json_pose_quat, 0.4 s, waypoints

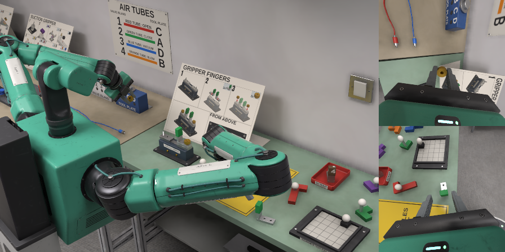R 514 -316 101, 21 -57 -79, -94 -35 0, 50. L 530 393 184, 56 17 -81, 83 -6 56, 24. Base. Camera -463 -1254 1128, 54 68 -50, 76 -64 -6
{"right": {"position": [0.514, -0.316, 0.101], "rotation": [0.183, 0.776, -0.542, 0.265], "gripper": 0.050}, "left": {"position": [0.530, 0.393, 0.184], "rotation": [0.142, 0.674, 0.671, 0.273], "gripper": 0.024}, "base": [0.000, 0.000, 0.000]}

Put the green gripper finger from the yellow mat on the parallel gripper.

{"right": {"position": [0.517, -0.341, 0.047], "rotation": [0.184, 0.774, -0.545, 0.264]}, "left": {"rotation": [0.143, 0.674, 0.672, 0.273], "gripper": 0.000}}
